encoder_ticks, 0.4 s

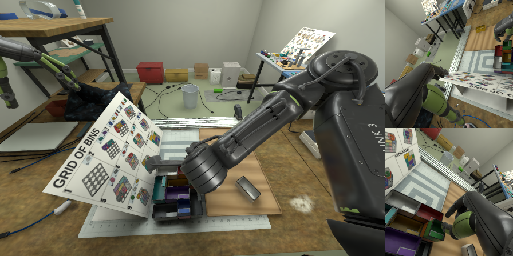R joints 111 14 -104 137 66 -94 130, 332 -21 141, 4 0 -100, 99 -10 4, 5, tips 15 33 124, 16 61 126, 6 44 71, -10 41 62, -22 41 57. L joints 96 67 -43 96 108 -105 -7, 397 337 387, 0 0 -100, -69 72 0, 96, tips 15 12 123, 21 -106 124, 4 -106 125, -13 -107 122, -28 -104 102. Torso joints 468. Base. Camera 105 0 541, 72 -3 -69, -4 -100 0
3308,2207,864,3610,2801,977,3526,5,15,33,124,16,61,126,6,44,71,-10,41,62,-22,41,57,3135,2815,1556,3139,3276,858,1964,96,15,12,123,21,-106,124,4,-106,125,-13,-107,122,-28,-104,102,468,0,0,2048

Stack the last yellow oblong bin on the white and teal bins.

3341,2452,810,3658,2696,1167,3214,4,15,33,124,15,61,126,6,44,74,-10,41,65,-22,41,58,3134,2815,1556,3141,3276,859,1964,96,15,12,123,21,-106,124,4,-106,125,-13,-107,122,-28,-104,102,469,0,0,2048
